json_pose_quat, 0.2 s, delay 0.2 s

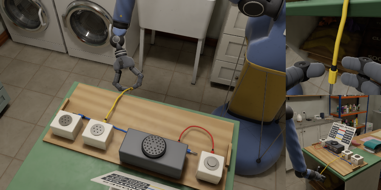R 423 -696 777, 59 52 -61, 44 -85 -30, 27, tips 0 -25 158, 15 23 160, -15 24 160. Base. Camera 1268 -310 1858, -60 -23 -77, -36 93 1
{"arm": {"position": [0.423, -0.696, 0.777], "rotation": [0.231, -0.886, -0.149, -0.374], "gripper": 0.027, "thumb": [0.000, -0.025, 0.158], "index": [0.015, 0.023, 0.160], "middle": [-0.015, 0.024, 0.160]}, "base": [0.000, 0.000, 0.000]}

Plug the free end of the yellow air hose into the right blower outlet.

{"arm": {"position": [0.426, -0.697, 0.778], "gripper": 0.012, "thumb": [0.000, -0.019, 0.158], "index": [0.015, 0.014, 0.160], "middle": [-0.015, 0.015, 0.160]}}
